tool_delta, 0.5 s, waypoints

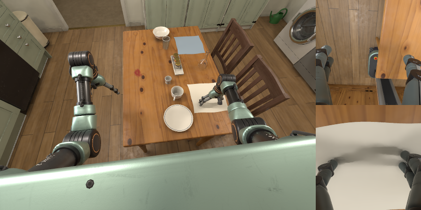R 356 787 439, -1 100 0, -100 -1 -9, 115, tips 0 -67 146, 12 66 147, -12 66 147. L -296 605 393, 0 100 0, 99 0 12, 126, tips 0 75 145, 12 -74 147, -12 -74 147. Camera 1555, 0 88 47, 100 0 0

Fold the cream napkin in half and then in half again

R547497505501500499501t500500500i500500501m500500501 L500500500500500500500
